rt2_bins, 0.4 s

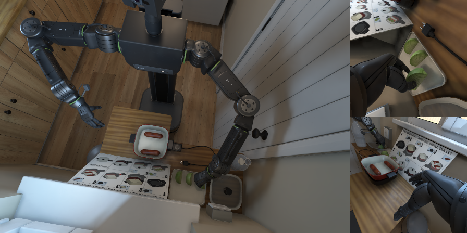R 382 -227 195, -17 38 -91, 91 41 0, 81, tips 13 -10 103, 18 89 104, 3 89 105, -10 90 102, -24 88 86. L 627 337 65, 45 28 -85, -26 95 17, 11, tips 12 -22 104, 13 -55 105, 6 -36 54, -8 -34 50, -17 -33 44. Base. Camera 581 132 1007, -30 1 -95, -15 99 6

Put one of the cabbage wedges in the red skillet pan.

0 128 128 128 128 128 128 0 128 128 128 128 128 128 128 128 128 128 128 128 128 128 128 128 128 129 128 128 128 255 128 128 128 128 128 128 128 128 128 127 127 127 128 126 127 128 128 128
